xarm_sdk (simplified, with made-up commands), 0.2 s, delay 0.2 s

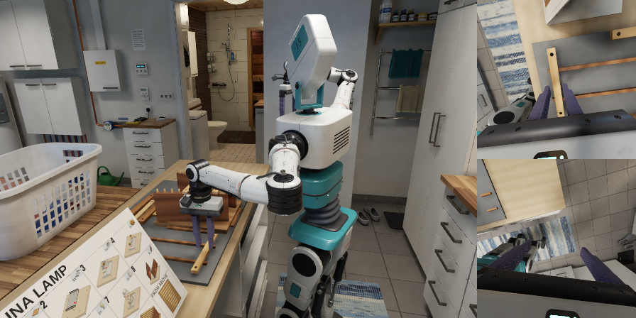R 349 -368 322, 0 0 -100, 0 -100 0, 128. L 195 492 59, 0 0 -100, 92 39 0, 32. Base. Camera -419 1098 647, 57 -75 -33, -80 -60 -3
right.set_servo_cartesian([349.4, -368.3, 321.6, -179.9, 0.0, 0.0])
right.set_gripper_position(850)
left.set_servo_cartesian([195.0, 492.4, 59.3, -179.8, 0.1, 113.0])
left.set_gripper_position(211)
base.move(0.0, 0.0, 0.0)

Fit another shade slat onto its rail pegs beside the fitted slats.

right.set_servo_cartesian([349.4, -368.3, 321.7, -179.9, 0.0, 0.0])
left.set_servo_cartesian([195.4, 492.6, 52.3, -179.8, 0.0, 113.1])
